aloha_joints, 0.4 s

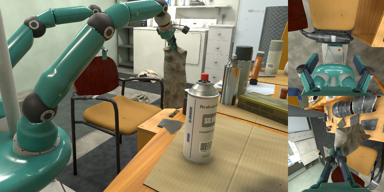R joints 8 27 52 -10 56 76, 672 -387 956, 68 0 -73, -73 0 -68, 4. L joints -33 47 47 -17 97 32, 528 -8 877, 0 0 -100, 0 -100 0, 96. Torso joints 281. Camera -330 -864 1087, 79 51 -33, 55 -84 1
[-0.571, 0.813, 0.820, -0.296, 1.697, 0.562, 1.00, 0.144, 0.474, 0.901, -0.182, 0.972, 1.329, 0.04, 0.281]

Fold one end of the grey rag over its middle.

[-0.571, 0.813, 0.820, -0.296, 1.697, 0.562, 1.00, 0.145, 0.475, 0.901, -0.182, 0.969, 1.329, 0.04, 0.281]
